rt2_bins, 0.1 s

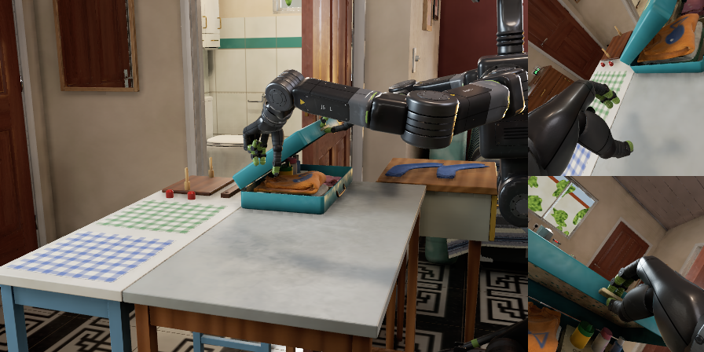R 515 -53 215, 82 0 -57, 57 0 82, 5, tips 15 38 124, 23 58 125, 6 59 125, -10 41 61, -21 40 56. L 553 376 182, 8 -8 -99, -72 68 -11, 67, tips 15 -6 124, 23 -88 126, 6 -88 125, -10 -40 66, -21 -39 59. Base. Camera 93 1668 460, 33 -92 -22, -94 -34 -2

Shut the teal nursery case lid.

0 128 128 128 128 128 128 255 127 126 129 128 128 128 128 128 128 128 129 127 128 128 127 128 128 128 128 128 128 78 128 128 128 128 128 128 128 128 128 128 128 128 128 128 128 128 128 128
